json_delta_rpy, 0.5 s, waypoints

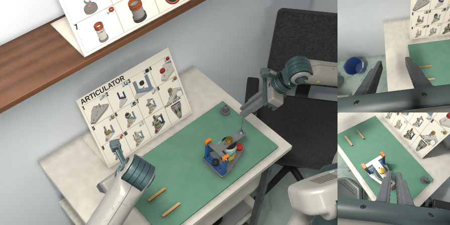R 467 -406 248, 49 28 -83, 50 -87 0, 13. L 615 117 343, 55 -12 -83, -22 -98 0, 60. Camera 38 586 1522, 39 -51 -77, -81 -59 -2

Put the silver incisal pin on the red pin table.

{"right": {"position": {"x": -0.3, "y": -0.2, "z": -37.6}, "rotation": {"roll": 0.0, "pitch": 0.0, "yaw": -0.1}, "grip": 0.00}, "left": {"position": {"x": 0.1, "y": -0.1, "z": -0.1}, "rotation": {"roll": -0.1, "pitch": 0.0, "yaw": 0.0}}}
